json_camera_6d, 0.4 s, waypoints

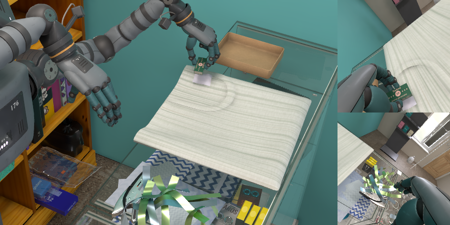R -165 -13 1230, -5 77 64, 89 32 -32, 96, tips 15 -12 123, 21 106 124, 4 106 125, -13 107 122, -28 104 102. L 97 -149 1667, 0 76 65, -96 -19 23, 22, tips 15 -28 124, 24 -65 125, 6 -65 125, -10 -43 56, -22 -42 51. Camera 2009, 4 -77 -64
{"right": {"position": [-0.165, -0.013, 1.230], "rotation": [0.448, -0.557, 0.700, 0.893, 0.318, -0.319], "gripper": 0.096, "thumb": [0.015, -0.012, 0.123], "index": [0.021, 0.106, 0.124], "middle": [0.004, 0.106, 0.125], "ring": [-0.013, 0.107, 0.122], "little": [-0.028, 0.104, 0.102]}, "left": {"position": [0.097, -0.149, 1.667], "rotation": [-0.294, 0.621, -0.727, -0.956, -0.189, 0.226], "gripper": 0.022, "thumb": [0.015, -0.028, 0.124], "index": [0.024, -0.065, 0.125], "middle": [0.006, -0.065, 0.125], "ring": [-0.010, -0.043, 0.056], "little": [-0.022, -0.042, 0.051]}}

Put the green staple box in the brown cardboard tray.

{"right": {"position": [-0.164, -0.013, 1.231], "rotation": [0.448, -0.556, 0.700, 0.893, 0.319, -0.318], "gripper": 0.096, "thumb": [0.015, -0.012, 0.123], "index": [0.021, 0.106, 0.124], "middle": [0.004, 0.106, 0.125], "ring": [-0.013, 0.107, 0.122], "little": [-0.028, 0.104, 0.102]}, "left": {"position": [0.171, -0.200, 1.728], "rotation": [0.118, 0.677, -0.727, -0.985, 0.170, -0.002], "gripper": 0.007, "thumb": [0.016, -0.040, 0.121], "index": [0.023, -0.058, 0.124], "middle": [0.006, -0.058, 0.123], "ring": [-0.010, -0.043, 0.056], "little": [-0.022, -0.042, 0.051]}}
